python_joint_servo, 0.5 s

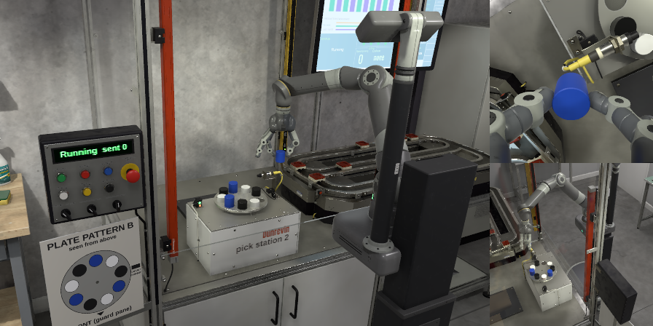R joints 26 37 52 84 -55 87 -57, 652 81 1159, 0 0 -100, 51 86 0, 35, tips 0 -30 176, 30 95 176, 0 28 178, -30 95 177. Torso joints 838. Base. Camera -949 1052 1833, 83 -42 -36, -44 -90 3
arm.servo_j([0.454, 0.651, 0.900, 1.461, -0.968, 1.523, -0.988])
arm.gripper.move(0.035)
arm.move_thumb(0.000, -0.030, 0.176)
arm.move_index(0.030, 0.095, 0.176)
arm.move_middle(0.000, 0.028, 0.178)
arm.move_ring(-0.030, 0.095, 0.177)
torso.move(0.838)
base.move(0.000, 0.000, 0.000)

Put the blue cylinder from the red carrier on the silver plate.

arm.servo_j([0.368, 0.594, 0.929, 1.562, -0.918, 1.470, -0.822])
arm.gripper.move(0.020)
arm.move_thumb(0.000, -0.021, 0.174)
arm.move_middle(0.000, 0.014, 0.174)
arm.move_ring(-0.030, 0.094, 0.177)
